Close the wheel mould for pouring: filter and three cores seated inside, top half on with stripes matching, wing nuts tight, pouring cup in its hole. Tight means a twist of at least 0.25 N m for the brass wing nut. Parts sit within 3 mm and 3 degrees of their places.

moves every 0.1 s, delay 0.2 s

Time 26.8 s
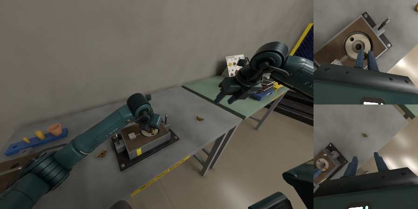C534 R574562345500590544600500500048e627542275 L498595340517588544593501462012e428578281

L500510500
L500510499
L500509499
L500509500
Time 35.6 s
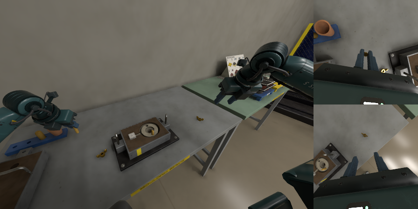C534 R574562345500590544600500500048e627542275 L412589339499588547600500502012e384574252

L555500507500509499500e524507526
L555500508500508499500
L555501508500508499500
L555500507500508500500
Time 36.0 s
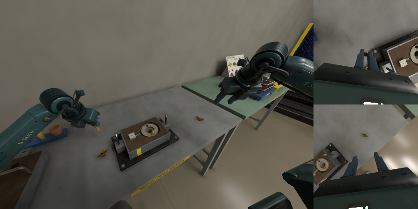C534 R574562345500590544600500500048e627542275 L440589342505588547599500488012e394576263

L555499507501508500500
L555500508501509499500
L556500509500510499500
L554500511500509500500
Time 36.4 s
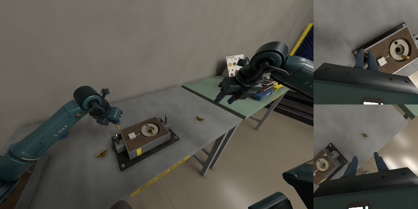C534 R574562345500590544600500500048e627542275 L464589345511588546597500476012e407575273

L550499517500507500500
L543501521500506499500e537493517
L529507518501504499500
L516512512501502500500
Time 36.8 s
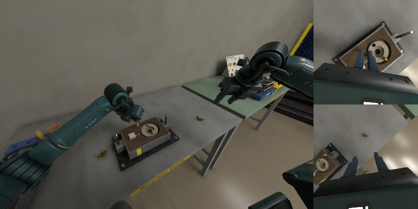C534 R574562345500590544600500500048e627542275 L483589350515588544594501466012e423572282

L506509506
hold
hold
hold
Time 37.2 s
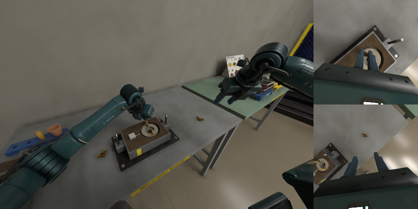C534 R574563345500590544600500500048e627542275 L490592355517588544593501463012e427573283

hold
L500503500
L500505500
L499506500
L499505500
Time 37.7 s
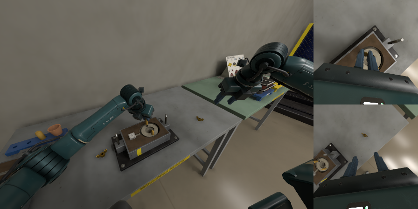C534 R574563345500590544600500500048e627542275 L490593355517588544593501463012e427573283

L500507500
L500509500
L500510500
L500509500
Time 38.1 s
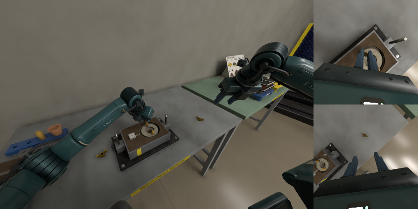C534 R574563345500590544600500500048e627542275 L490596355517588544593501463012e427575282

L500509500
L500509500
hold
L500502499
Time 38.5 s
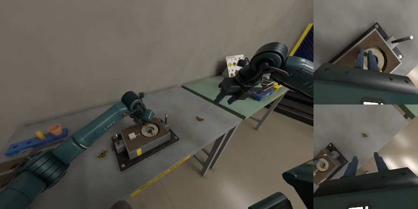C534 R574563345500590544600500500048e627542275 L490600355517588544593501463012e426576282

hold
hold
L500501500499500500519
hold
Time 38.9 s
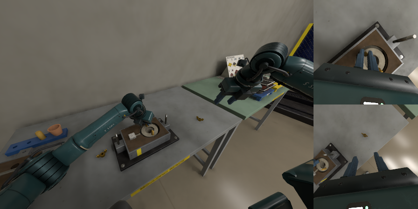C534 R574563345500590544600500500048e627542275 L490601355517588545593501463012e426577281

hold
hold
hold
hold
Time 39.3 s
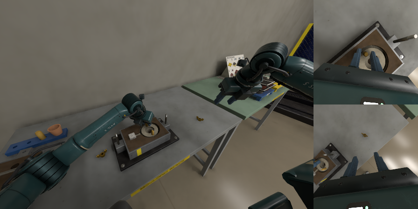C534 R574563345500590544600500500048e627542275 L490601355517588544593501463031e426577281

L499487500500500500510
L495476500500499500500
L480474499500493500500
L464480498500487500500
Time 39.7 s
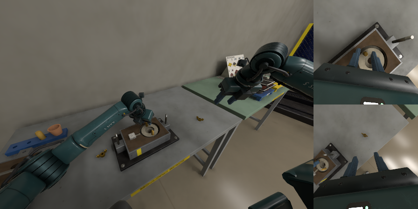C534 R574563345500590544600500500048e627542275 L489596354517588544593501464041e426574282

L452487497500486500500
L447492497500487500500e471503487
L446496496500481500500e476505487
L446498496500474500500
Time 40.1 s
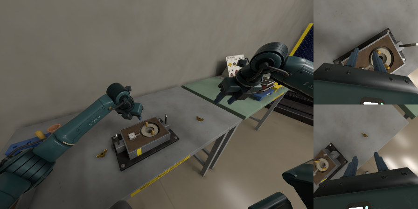C534 R574563345500590544600500500048e627542275 L470589353508588547598500482041e415573279

L445500496499474501500e476496488
L444500496499477501500e472490487
L444500495500479500500
L445500495500480500500
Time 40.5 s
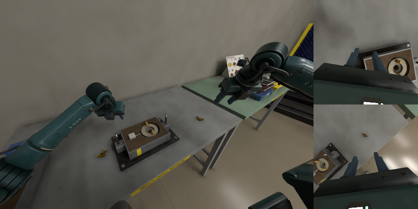C534 R574563345500590544600500500048e627542275 L443589352490588546597500522041e405572274

L445500495500480501500e477490486
L445500495499479501500e477487486
L444499494499479500500
L444500494500480500500
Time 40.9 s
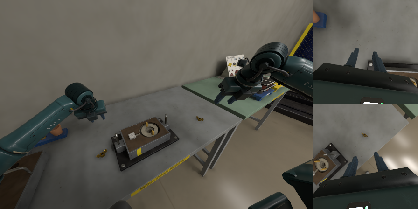C534 R574562345500590544600500500048e627542275 L422589350478588542588500548041e395568267

L444500494500480500500
L445500494500479500500
L446500494500479501500
L445500494500480501500e490487494
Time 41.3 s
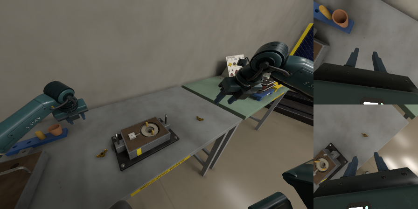C534 R574562345500590544600500500048e627542275 L398589348467588533569499572041e389566263

L445500494500478500500e492485496
L445500493500476500500
L448501493500477500500
L450501494500479501500
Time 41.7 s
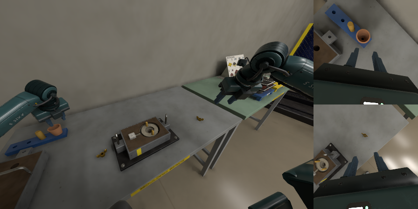C534 R574562345500590544600500500048e627542275 L373589345458588520541499591041e386561261

L451504495500482501500
L456509496500487500500
L470516497500492500500
L486519498500496501500
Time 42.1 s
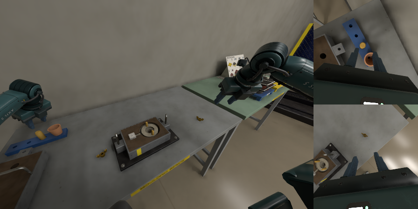C534 R574562345500590544600500500048e627542275 L350591342454589507514499599041e388557264

L496514500
hold
hold
hold
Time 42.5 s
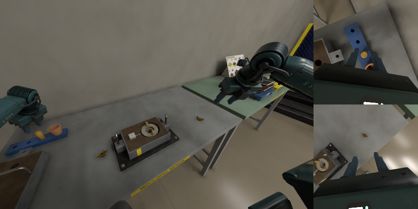C534 R574562345500590544600500500048e627542275 L348596342453588506512499599041e389558265

hold
L501507500
L501514499
L501518499
L501517499
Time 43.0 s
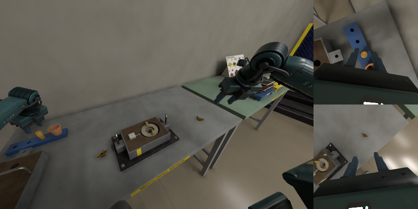C534 R574562345500590544600500500048e627542275 L349599342453588506512499599041e389560264

L501515500
L500512500
L500507500
hold
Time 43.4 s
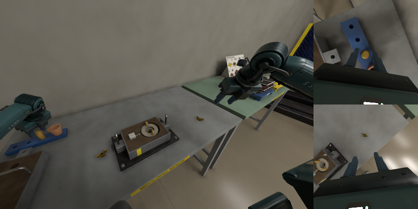C534 R574562345500590544600500500048e627542275 L349606342453588506512499599041e389563264

hold
hold
L500500500500500500478
hold
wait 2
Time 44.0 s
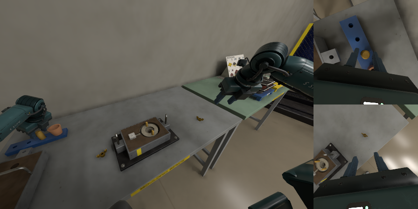C534 R574562345500590544600500500048e627542275 L349606342453588506512499599032e389563264

hold
hold
L500500500500500500494
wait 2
L500487500
L500474500
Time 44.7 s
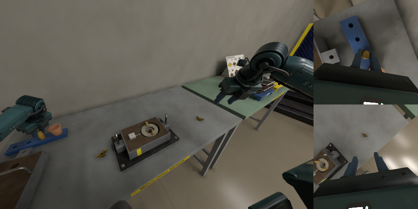C534 R574562345500590544600500500048e627542275 L349606342453588506512499599023e389563264

L503464501500504500500
L508461501500507500500
L521461501500509500500
L534466501500510500500
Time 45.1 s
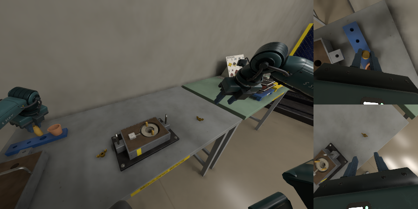C534 R574562345500590544600500500048e627542275 L351590342454588510519499598023e387558263

L546478501500514500500
L552488500499518500500
L556496500499517499500e497503495
L556500500499515499500e500502499
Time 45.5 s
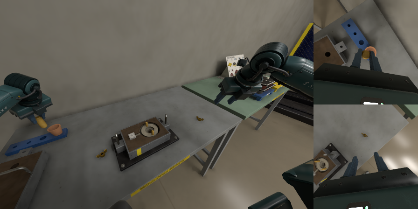C534 R574562345500590544600500500048e627542275 L369582342456588519537499593023e384557260

L556501500500514499500e503503503
L557501500500513500500e506503507
L557501500500513500500e506496509
L557501500499513499500
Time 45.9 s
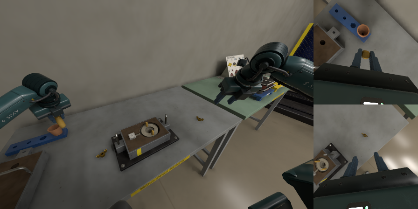C534 R574562345500590544600500500048e627542275 L393581342461588527556499583023e385558261

L557500499499513499500e510494513
L557501499499513499500e511493514
L556499500500513500500e514495516
L556500500500514500500e516494517
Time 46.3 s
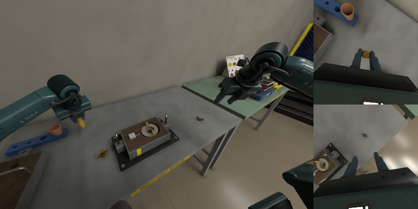C534 R574562345500590544600500500048e627542275 L418582341467588534571500570023e389556266

L556500499500514499500e518491518
L556500499500513499500e521493519
L556500499500513500500
L556500500500513500500
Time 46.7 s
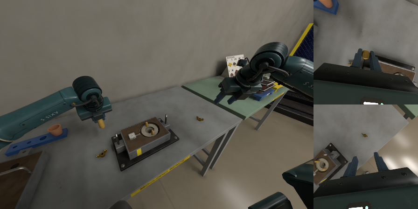C534 R574562345500590544600500500048e627542275 L442582341474588540584500555023e397553274

L557500500500516499500
L557501501500517499500
L556502503500515500500
L555504507500512500500
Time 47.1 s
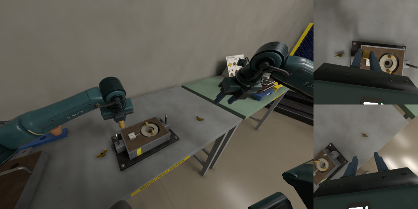C534 R574562345500590544600500500048e627542275 L470582341485588545595500532023e410552282

L551508512500510499500
L545512516501509499500
L531516514501507500500
L517518508500505500500
